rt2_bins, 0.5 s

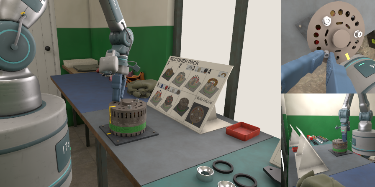R 323 245 132, -11 -24 -97, -38 -89 26, 12. Camera 328 -632 399, 10 96 -27, 99 -11 0

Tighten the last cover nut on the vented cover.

0 127 131 128 128 127 54 230
